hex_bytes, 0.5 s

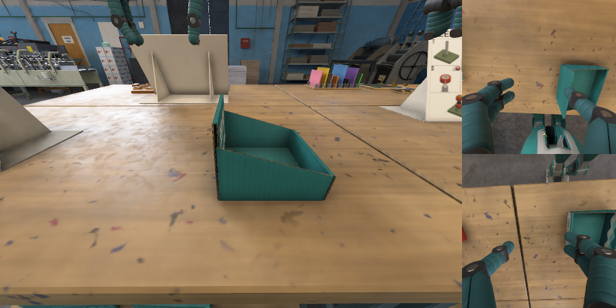R 258 -32 189, 0 100 0, -100 0 0, 80, tips 0 -49 145, 12 48 146, -12 48 146. L -110 -33 313, 0 100 0, 100 0 0, 79, tips 0 49 145, 12 -48 146, -12 -47 146. Base. Head 0 32. Camera 1066, 0 53 85, 100 0 0

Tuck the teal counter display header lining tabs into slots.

done
